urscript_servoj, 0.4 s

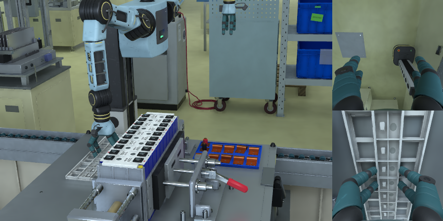R joints 25 119 -116 115 -63 3 -39, 19 -525 17, 0 0 -100, -100 0 0, 42, tips 19 -28 131, 19 30 131, -19 30 131, -19 -28 131. L joints -5 108 18 121 112 -92 125, 370 342 337, 0 0 -100, 0 -100 0, 112, tips 19 66 131, 19 -66 131, -19 -66 131, -19 66 131. Torso joints 821. Base. Camera 666 -2009 734, -25 91 -33, 97 25 -3
servoj([0.4386, 2.0705, -2.0166, 2.0009, -1.0913, 0.0444, -0.6893]) # right
rq_move(159) # right
set_thumb([0.019, -0.028, 0.131]) # right
set_index([0.019, 0.030, 0.131]) # right
set_middle([-0.019, 0.030, 0.131]) # right
set_ring([-0.019, -0.028, 0.131]) # right
servoj([-0.0843, 1.8847, 0.3210, 2.1062, 1.9580, -1.6024, 2.1774]) # left
rq_move(0) # left
set_thumb([0.019, 0.066, 0.131]) # left
set_index([0.019, -0.066, 0.131]) # left
set_middle([-0.019, -0.066, 0.131]) # left
set_ring([-0.019, 0.066, 0.131]) # left
set_torso([0.821])
set_base([0.000, 0.000, 0.0000])

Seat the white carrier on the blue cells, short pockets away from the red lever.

servoj([0.5216, 2.2226, -2.0207, 2.0553, -1.0900, 0.1667, -0.7576]) # right
rq_move(193) # right
set_thumb([0.019, -0.014, 0.127]) # right
set_index([0.019, 0.006, 0.124]) # right
set_middle([-0.019, 0.006, 0.124]) # right
set_ring([-0.019, -0.006, 0.124]) # right
servoj([-0.0823, 1.8823, 0.3194, 2.1068, 1.9565, -1.6038, 2.1771]) # left
set_base([0.000, 0.000, 0.0001])
